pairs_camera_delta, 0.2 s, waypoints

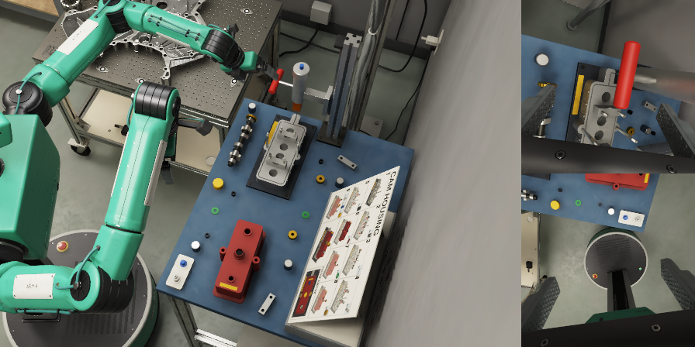R -202 -38 1326, -1 48 88, 2 88 -48, 110. L -7 -290 1788, 52 29 80, 83 3 -56, 110. Base. Camera 1672, 1 -48 -88

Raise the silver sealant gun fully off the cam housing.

R: position x=+0 y=+0 z=+0 rotation rx=+0.1 ry=+0.0 rz=+0.0 | L: position x=+12 y=+6 z=-14 rotation rx=+1.7 ry=+1.3 rz=-1.3
